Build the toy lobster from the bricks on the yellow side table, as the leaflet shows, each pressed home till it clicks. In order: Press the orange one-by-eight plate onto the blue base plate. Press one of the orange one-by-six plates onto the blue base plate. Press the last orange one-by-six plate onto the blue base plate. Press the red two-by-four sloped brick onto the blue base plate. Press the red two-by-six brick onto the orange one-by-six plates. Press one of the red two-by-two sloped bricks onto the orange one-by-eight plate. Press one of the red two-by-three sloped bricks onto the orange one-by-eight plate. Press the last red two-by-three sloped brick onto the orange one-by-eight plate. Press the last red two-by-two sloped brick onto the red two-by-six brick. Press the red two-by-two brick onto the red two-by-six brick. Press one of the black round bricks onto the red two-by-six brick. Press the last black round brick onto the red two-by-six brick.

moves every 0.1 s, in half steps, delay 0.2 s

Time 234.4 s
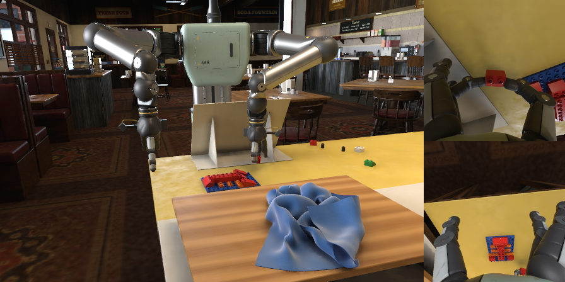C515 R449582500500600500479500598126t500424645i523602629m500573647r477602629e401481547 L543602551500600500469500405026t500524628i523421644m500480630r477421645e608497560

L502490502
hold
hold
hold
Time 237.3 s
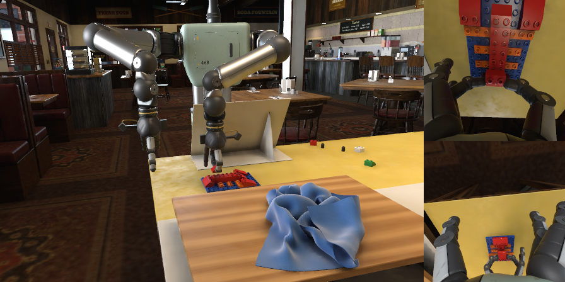C515 R449582500500600500479500598126t500424645i523602629m500573647r477602629e401481547 L502599515499600500520500402026t500524628i523421644m500480630r477421645e561497548

L502508498
L500506500
L502504500
hold
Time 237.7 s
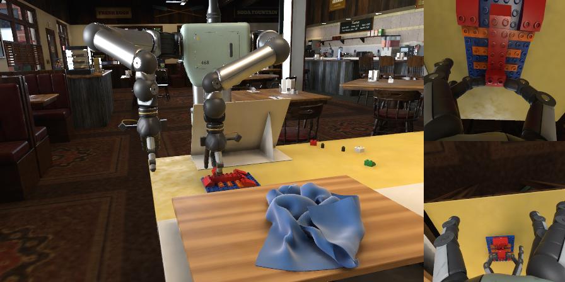C515 R449582500500600500479500598126t500424645i523602629m500573647r477602629e401481547 L502601515500600500521500402026t500524628i523421644m500480630r477421645e560498549

hold
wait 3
L500500502
hold
L499502504
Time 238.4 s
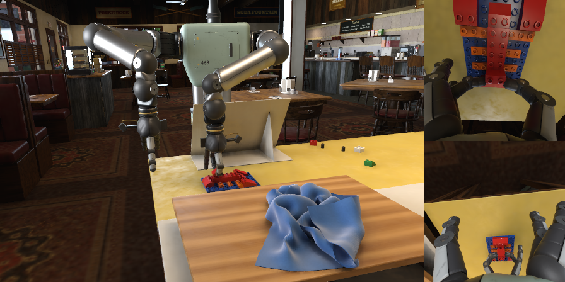C515 R449582500500600500479500598126t500424645i523602629m500573647r477602629e401481547 L503601514500600500521500402026t500524628i523421644m500480630r477421645e559498549

hold
L502500502
L504500503
L504502503
